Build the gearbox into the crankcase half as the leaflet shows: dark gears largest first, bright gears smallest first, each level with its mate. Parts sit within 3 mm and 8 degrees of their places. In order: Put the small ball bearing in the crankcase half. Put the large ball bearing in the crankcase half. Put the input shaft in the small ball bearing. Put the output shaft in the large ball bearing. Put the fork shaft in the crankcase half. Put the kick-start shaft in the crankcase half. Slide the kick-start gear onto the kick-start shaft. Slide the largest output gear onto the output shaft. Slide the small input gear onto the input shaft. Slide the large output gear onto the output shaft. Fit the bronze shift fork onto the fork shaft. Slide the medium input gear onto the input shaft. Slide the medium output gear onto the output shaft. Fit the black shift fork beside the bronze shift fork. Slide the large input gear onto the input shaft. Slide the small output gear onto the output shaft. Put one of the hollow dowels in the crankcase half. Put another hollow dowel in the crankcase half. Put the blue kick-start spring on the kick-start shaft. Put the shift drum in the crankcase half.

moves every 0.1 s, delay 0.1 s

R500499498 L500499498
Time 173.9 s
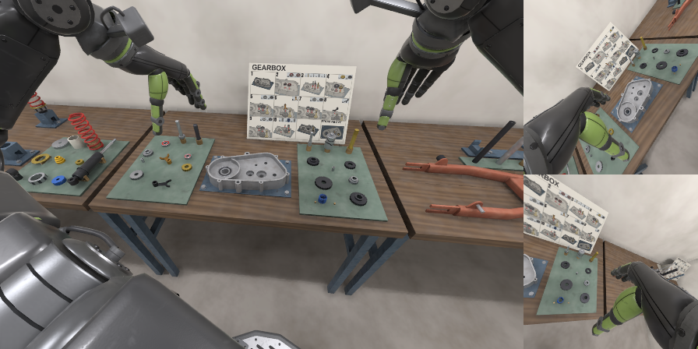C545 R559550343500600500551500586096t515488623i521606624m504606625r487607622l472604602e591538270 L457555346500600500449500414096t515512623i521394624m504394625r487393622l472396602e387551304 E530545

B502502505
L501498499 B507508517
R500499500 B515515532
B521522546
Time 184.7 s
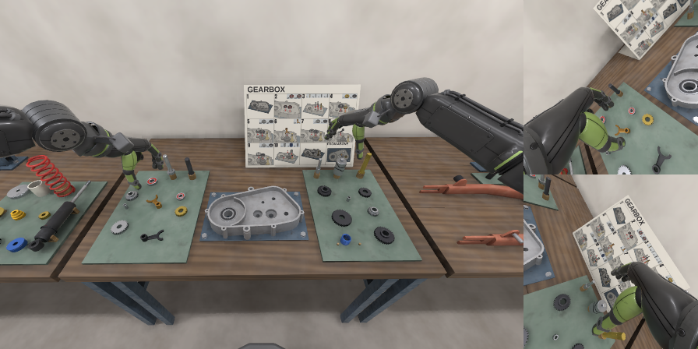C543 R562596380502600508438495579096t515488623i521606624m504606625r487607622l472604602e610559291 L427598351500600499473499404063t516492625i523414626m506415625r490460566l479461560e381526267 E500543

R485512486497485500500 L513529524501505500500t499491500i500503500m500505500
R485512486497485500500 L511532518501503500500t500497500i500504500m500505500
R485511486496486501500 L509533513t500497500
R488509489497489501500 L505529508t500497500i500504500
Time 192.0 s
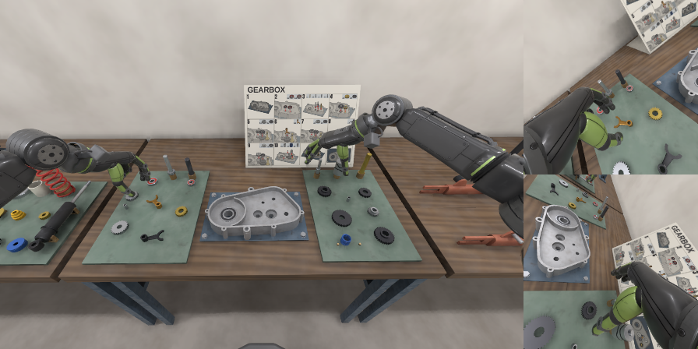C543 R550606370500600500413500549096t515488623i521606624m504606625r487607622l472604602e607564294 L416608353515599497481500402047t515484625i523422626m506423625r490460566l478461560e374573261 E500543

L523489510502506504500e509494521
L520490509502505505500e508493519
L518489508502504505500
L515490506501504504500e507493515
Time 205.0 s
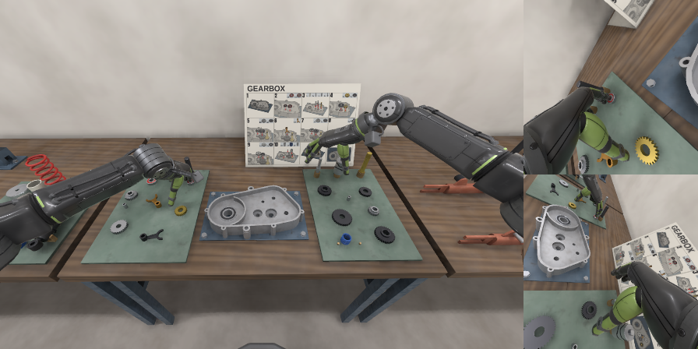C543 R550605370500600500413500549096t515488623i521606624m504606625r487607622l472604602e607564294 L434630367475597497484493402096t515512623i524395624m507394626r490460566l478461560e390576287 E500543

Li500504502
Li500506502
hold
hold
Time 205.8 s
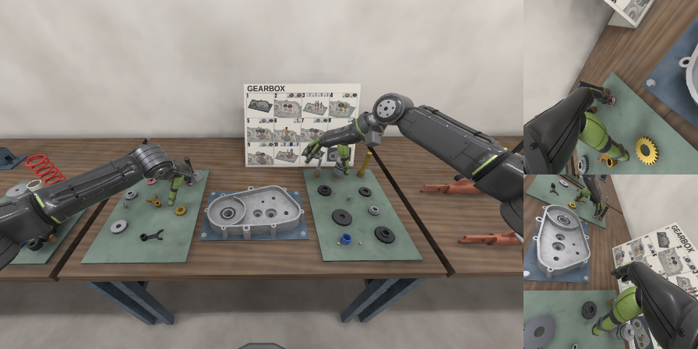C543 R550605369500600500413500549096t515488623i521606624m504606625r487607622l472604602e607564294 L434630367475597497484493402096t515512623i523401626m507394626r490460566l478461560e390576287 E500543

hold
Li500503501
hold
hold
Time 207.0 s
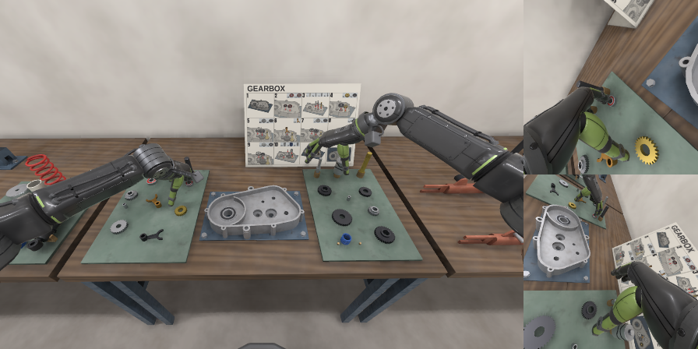C543 R550605370500600500413500549096t515488623i521606624m504606625r487607622l472604602e607564294 L434630367475597497484493402096t515513623i523402626m507394626r490460566l478461560e390576287 E500543

L500499499
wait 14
Li500501500
hold
hold
hold
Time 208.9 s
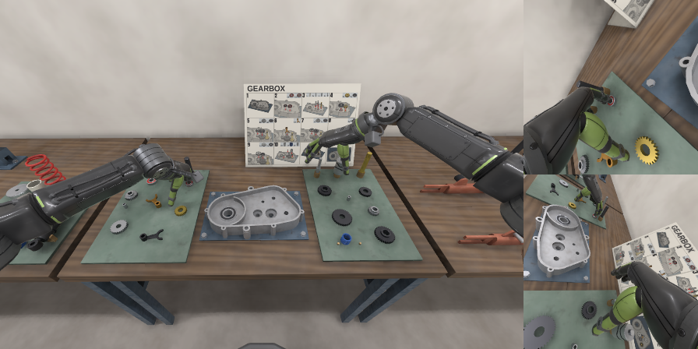C543 R550605369500600500413500549096t515488623i521606624m504606625r487607622l472604602e607564294 L434630367475597497484493402096t515513623i523402626m507394626r490460566l478461560e390576287 E500543

L500499497
L499499494i500502500
L498499491i500502501
L498499489
L498499488
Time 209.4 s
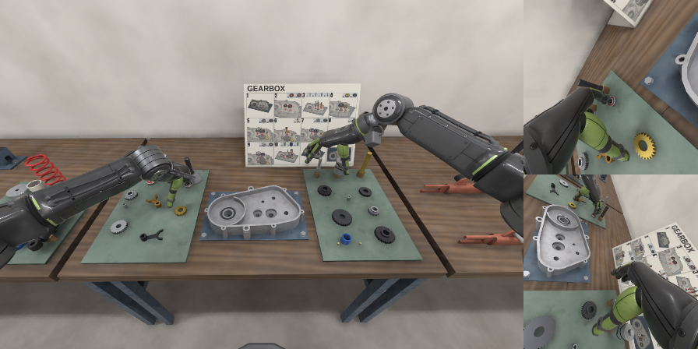C543 R550606369500600500413500549096t515488623i521606624m504606625r487607622l472604602e607564294 L433630365475597497484493402096t515513623i523403626m507394626r490460566l478461560e389576285 E500543

L498499487
L499499487
L499500487i501500500
L499500489i501499499
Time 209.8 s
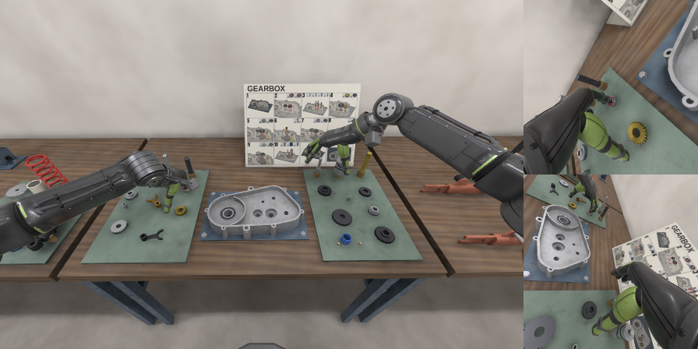C543 R550605369500600500413500549096t515488623i521606624m504606625r487607622l472604602e607564294 L433630359475597497484493402096t515513623i523403627m507394626r490460566l478461560e386576282 E500543

L498500491i501498499
L498500494
L499499496
hold
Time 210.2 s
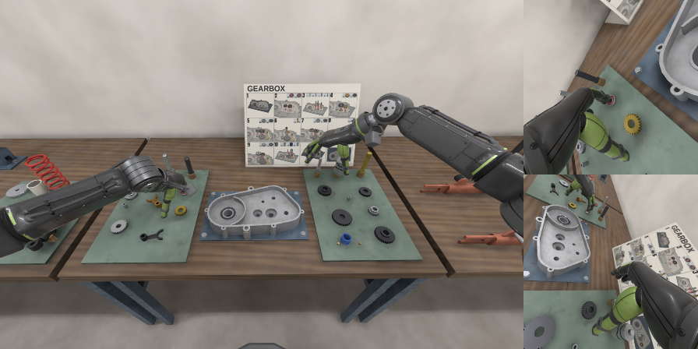C543 R550605370500600500413500549096t515488623i521606624m504606625r487607622l472604602e607564294 L432630356475597497484493402096t515513623i524401626m507394626r490460566l478461560e384576280 E500543

Li499502501
hold
Li499503501
hold
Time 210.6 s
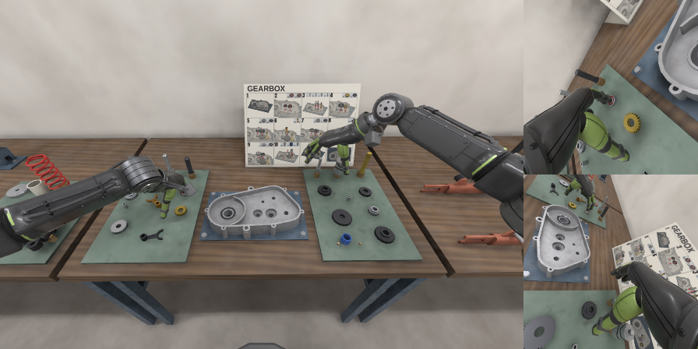C543 R550606370500600500413500549096t515488623i521606624m504606625r487607622l472604602e607564294 L432630355475597497484493402096t515513623i523401626m507394626r490460566l478461560e384576279 E500543

L500499499i500501500
L500496499
L500492499i500499500
L501488501i500498499
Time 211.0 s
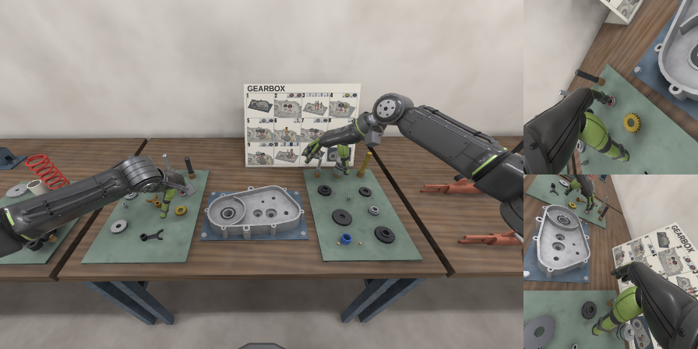C543 R550606370500600500413500549096t515488623i521606624m504606625r487607622l472604602e607564294 L432629355475597497484493402096t515513623i523403626m507394626r490460566l478461560e384576279 E500543

L502487504500501499500t500493502i501500500m500505500
L503490508501503496500i501500500
L503494511501505493500t500491501i501503499m500510499
L502497513500505491500i500502499m500510500
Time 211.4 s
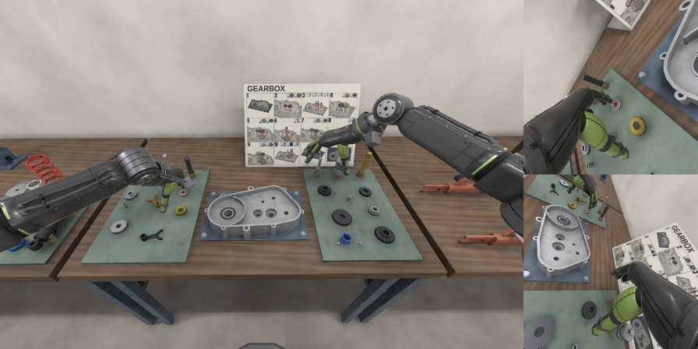C543 R550605370500600500413500549096t515488623i521606624m504606625r487607622l472604602e607564294 L433625358478597498481494402093t515508624i524402626m507398626r490460566l478461560e384574280 E500543

L503498513500506491500t500491500i500507499m500512500e501498501
L504498514501506491500t500488500i500511500m500511500
L503499514501505491500t500494501i500503501m500502500l501500499
L503503512500505492500t501481499i499509500m500509499r500500498l501500498
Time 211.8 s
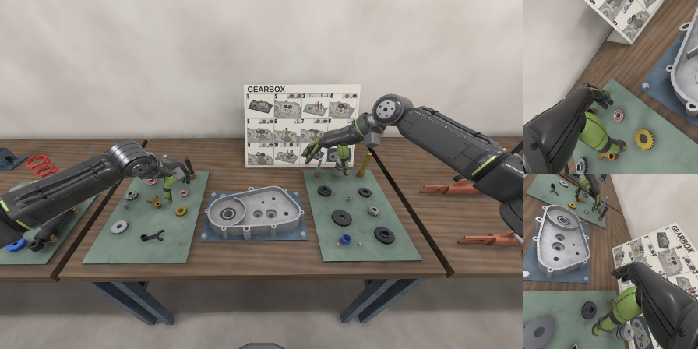C543 R550606370500600500413500549096t515488623i521606624m504606625r487607622l472604602e607564294 L435625364491600499472497404071t515497625i524410625m506412625r490460566l478461560e385575280 E500543

L503505510500504494500t500492500i500510500m500505500r500501500l501500500
L502507506501502497500t500493499i500508499m500505500r500500501
L501507504i501504500m500505501r500500501l500500501
L500505502t500490498i500505499m500506499r500500499l500500499
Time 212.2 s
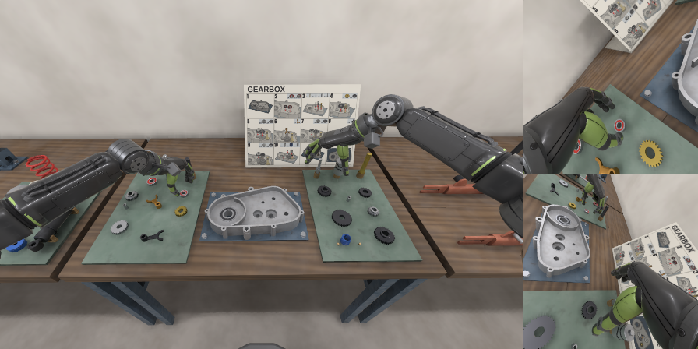C543 R550606369500600500413500549096t515488623i521606624m504606625r487607622l472604602e607564294 L436628368500600500467500406050t515484625i524421626m506418625r490460566l479461559e386577282 E500543

L500503500t501475495i499512498m500512497r500500497l500500497
L499502499t500502500i499500500m500501500r500500501l500500501
Li500496501r500500501l500500501
hold
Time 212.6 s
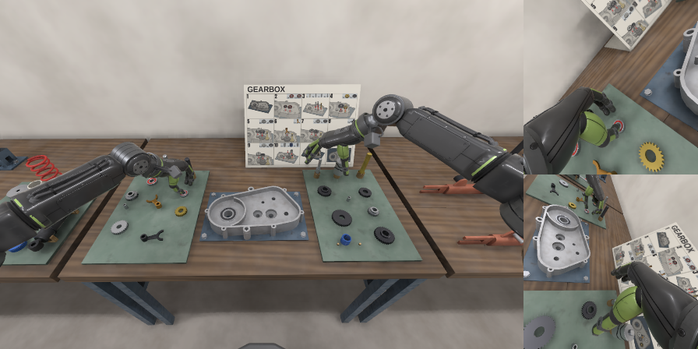C543 R550606369500600500413500549096t515488623i521606624m504606625r487607622l472604602e607564294 L436630369500600500467500406026t516469622i523429624m506428624r490460565l479461558e387578282 E500543

hold
Lm500499500
hold
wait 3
L500500497
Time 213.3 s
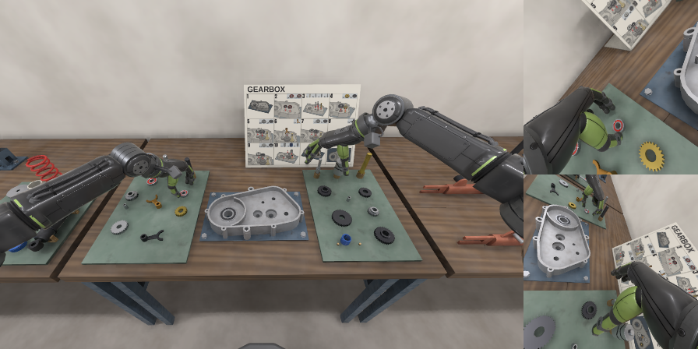C543 R550606369500600500413500549096t515488623i521606624m504606625r487607622l472604602e607564294 L436630369500600500467500406046t515483624i523423626m506423625r490460566l479461559e387578282 E500543

L499501494
L498502494
L499503496
L500504498
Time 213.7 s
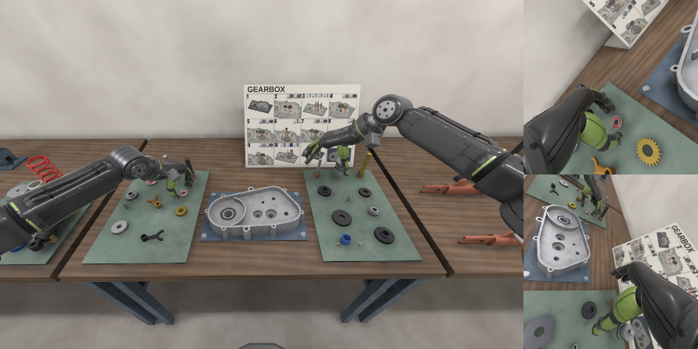C543 R550606369500600500413500549096t515488623i521606624m504606625r487607622l472604602e607564294 L435631368500600500467500406046t515483624i523423626m506423625r490460566l479461559e386578281 E500543

L500504499
L501502499
L501501499
hold
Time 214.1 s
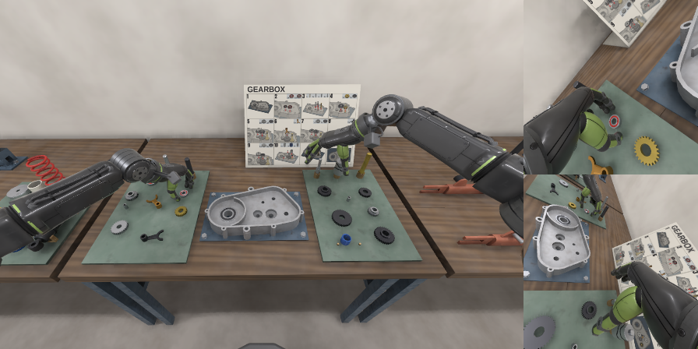C543 R550606369500600500413500549096t515488623i521606624m504606625r487607622l472604602e607564294 L435633367500600500467500406046t515483624i523423626m506423625r490460566l479461559e386578280 E500543

hold
Lt500495501i500505500m500505500
hold
Li500505500m500505500
Lt500495500i500506500m500505500
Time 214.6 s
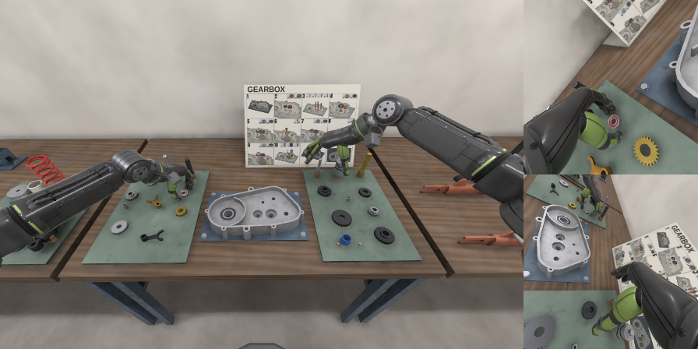C543 R550606369500600500413500549096t515488623i521606624m504606625r487607622l472604602e607564294 L435633367500600500467500406039t515480625i523427626m506426625r490460566l479461559e386579280 E500543

Lt500495500i500506500m500505500
Lt500495500i500506500m500505500
Lt500495500i500506500m500505500
Lt500494500i500506500m500505500
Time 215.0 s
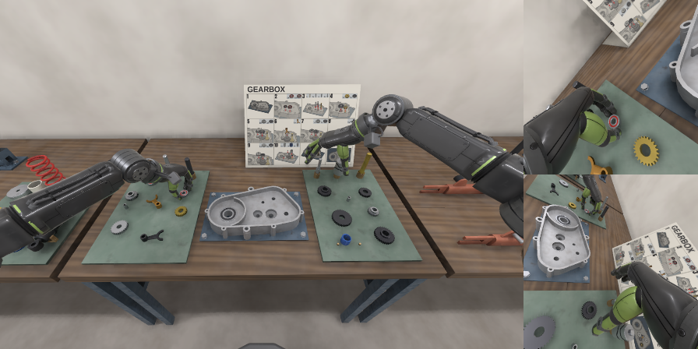C543 R550606369500600500413500549096t515488623i521606624m504606625r487607622l472604602e607564294 L435633367500600500467500406027t515474625i523434626m506432625r490460566l479461559e386579280 E500543

Lt500499499i500501499m500505500
Lt500496499i500503499m500501500
Lt500489497i499505498m500502498r500500499l500500499
Lt501484496i499507498m500504497r500500497l501500497
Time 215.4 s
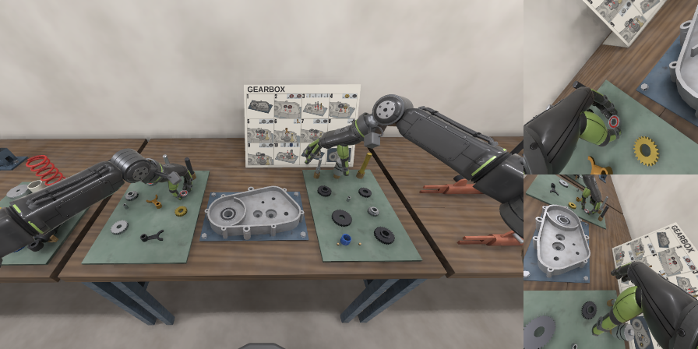C543 R550606369500600500413500549096t515488623i521606624m504606625r487607622l472604602e607564294 L435633367500600500467500406023t515474625i524436625m506436626r490460566l479461559e386579280 E500543

hold
Li499507498m499506498r500500497l501499497
Li499508498r500500497
Lr500500497l500500498
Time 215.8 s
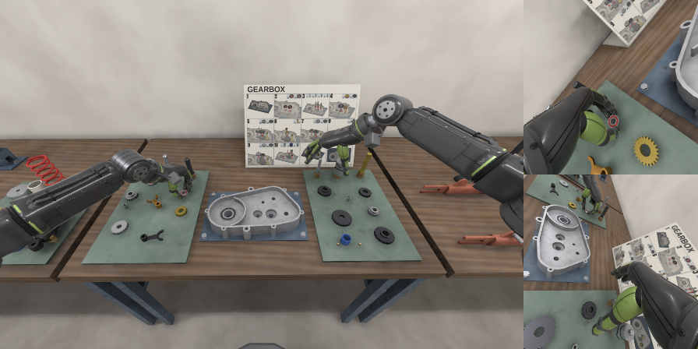C543 R550606369500600500413500549096t515488623i521606624m504606625r487607622l472604602e607564294 L435633367500600500467500406021t515472624i524436625m506435625r490460563l479461556e386579280 E500543

Lt502486496r500500497l500500498
Lr500500497l500500498
Lt502485496m500506498l500499498
L500498499i498509498r500499498l500499498
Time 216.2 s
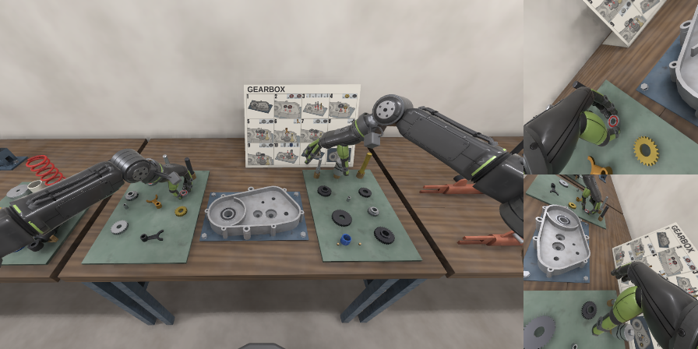C543 R550606369500600500413500549096t515488623i521606624m504606625r487607622l472604602e607564294 L435633367500600500467500406021t515471624i524437626m506436625r491460559l479460554e386579280 E500543

L500496499
L500493499
L500491500i499509497r499499499l500499499
L501488500
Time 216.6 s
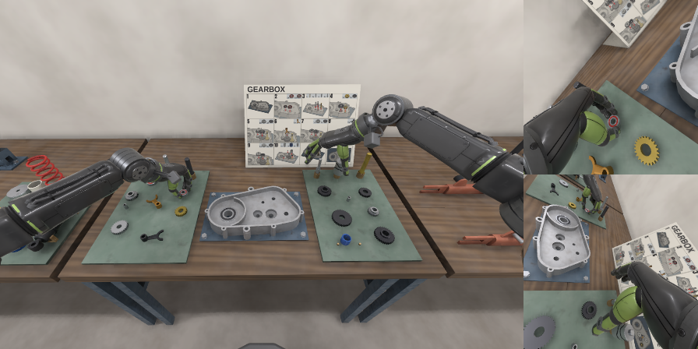C543 R550606369500600500413500549096t515488623i521606624m504606625r487607622l472604602e607564294 L435632367500600500467500406021t515472624i523436626m506436625r491459557l479459552e386578280 E500543

L503486499
L505485498r500498499
L507484496
L508484495
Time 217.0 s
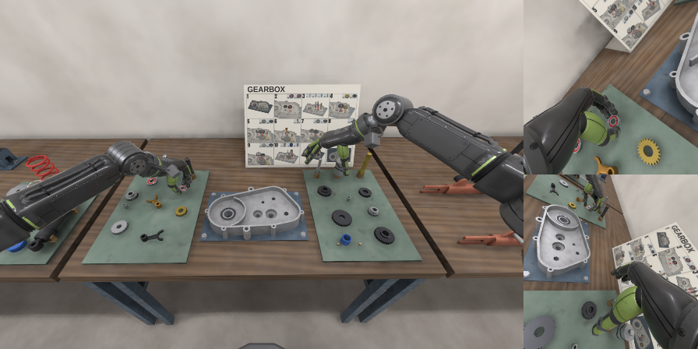C543 R550606369500600500413500549096t515488623i521606624m504606625r487607622l472604602e607564294 L436627367500600500467500406021t515472624i524437626m506436625r490458556l478458551e386577281 E500543

L508486496
L505491497
hold
hold
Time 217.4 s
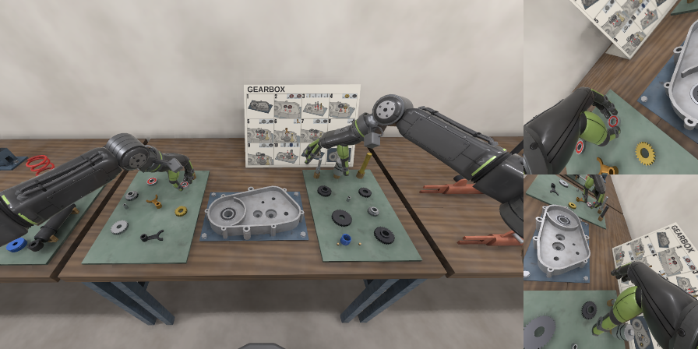C543 R550606369500600500413500549096t515488623i521606624m504606625r487607622l472604602e607564294 L439621366500600500467500406021t515472624i524437626m506436625r490457556l478458551e386575282 E500543

hold
hold
L501499499
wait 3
L506497496e501496502
L513495493
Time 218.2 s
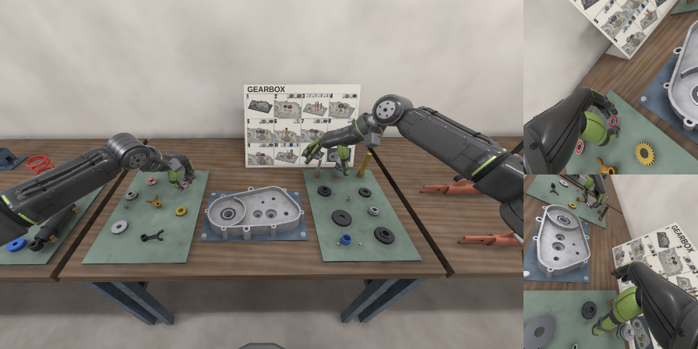C543 R550606369500600500413500549096t515488623i521606624m504606625r487607622l472604602e607564294 L440621366500600500467500406021t515472624i524437626m506436625r490457556l478458551e386575282 E500543

L521490491
L527488489
L530488487
L530492486
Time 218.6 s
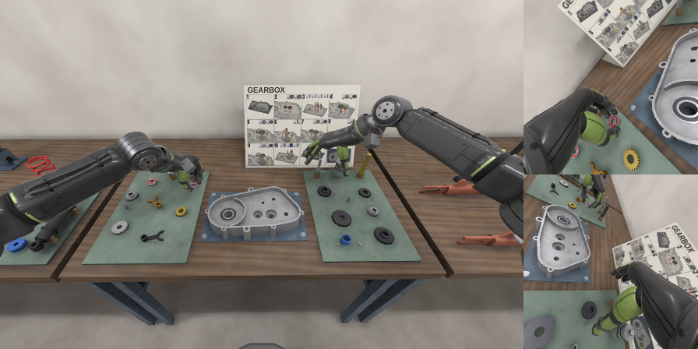C543 R547606371500600500413500549096t515488623i521606624m504606625r487607622l472604602e605563295 L448617362500600500467500406021t515472624i524437626m506436625r490457556l478458551e386573284 E500543

L531496486
L532498486t503485496i498509497
L533499487
L533498487e516502515
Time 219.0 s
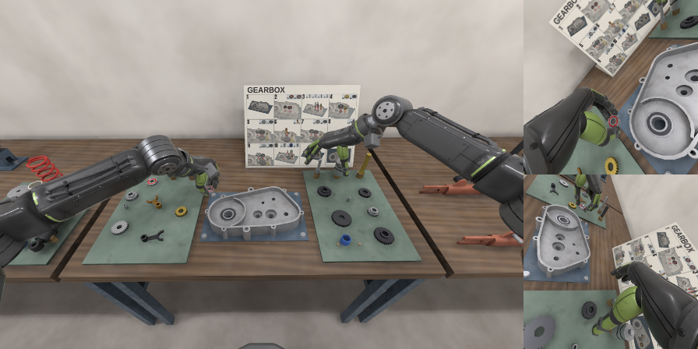C543 R547606371500600500413500549096t515488623i521606624m504606625r487607622l472604602e605563295 L461616357500600500467500405021t516472624i524437626m506436625r490457556l478458551e390575288 E500543

L533498487
L532499488
L531500488
L530502487
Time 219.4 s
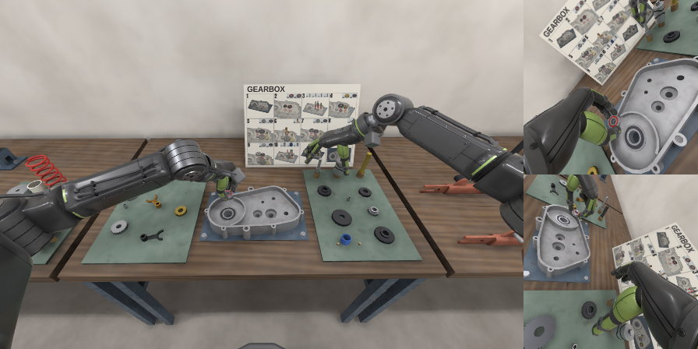C543 R550606369500600500413500549096t515488623i521606624m504606625r487607622l472604602e606564294 L478616351500600500467500406021t516472624i524437626m506436625r490457556l478458551e399577294 E500543

L530502487
L530503488
L526507490e520504510
L522511493
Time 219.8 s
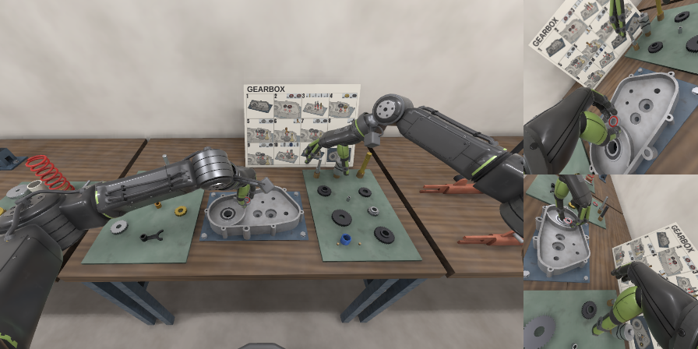C543 R550606369500600500413500549096t515488623i521606624m504606625r487607622l472604602e606564294 L491618346500600500467500406021t516472624i524437626m506436625r490457556l478458551e409579300 E500543

L514513495
L507515496t501485496
L504512497500500499500
L503507498
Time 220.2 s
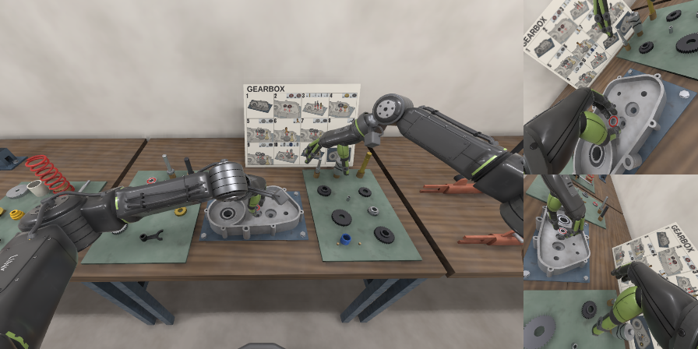C543 R550606369500600500413500549096t515488623i521606624m504606625r487607622l472604602e606564294 L497624344500600500467500406021t516472624i524437626m506436625r490457556l478458551e414582301 E500543

L501503499
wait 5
L499498499
hold
Lt500485496m501505498
